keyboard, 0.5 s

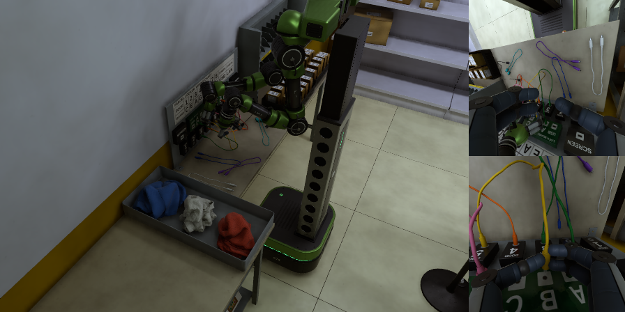R -136 1303 1737, -18 98 -9, -37 -15 -92, 3, tips 0 -11 127, 12 10 131, -12 9 131. L -13 1176 1496, 13 88 46, -63 43 -64, 22, tips 0 20 129, 12 -19 131, -12 -19 130. Base. Camera 1490, 1 67 74, 100 -1 0

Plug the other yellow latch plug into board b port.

R> a6 w5 k1 q1 l1 x3 L> x1
